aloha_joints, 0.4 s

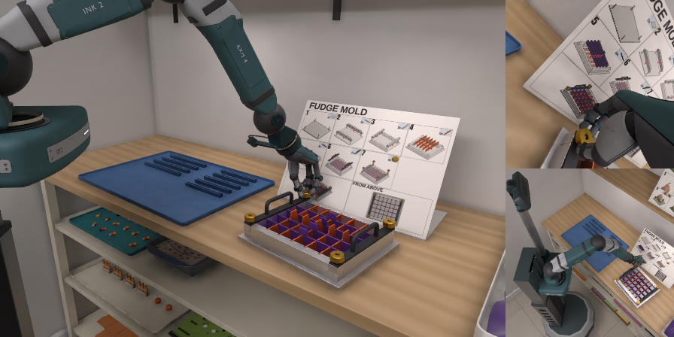R joints -23 58 91 -8 -13, 639 257 913, 8 -12 -99, 83 56 0, 17, tips 12 29 124, 24 62 126, 5 62 125. Torso joints 780. Base. Camera 437 -696 1309, 6 94 -33, 100 -7 0
[-0.406, 1.021, 1.594, -0.133, -0.232, 0.18, 0.012, 0.029, 0.124, 0.024, 0.062, 0.126, 0.005, 0.062, 0.125, 0.780, 0.000, 0.000, 0.000]

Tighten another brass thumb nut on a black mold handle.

[-0.387, 1.022, 1.592, -0.118, 0.058, 0.01, 0.020, 0.068, 0.105, 0.021, 0.042, 0.117, 0.005, 0.044, 0.116, 0.780, 0.000, 0.000, 0.000]
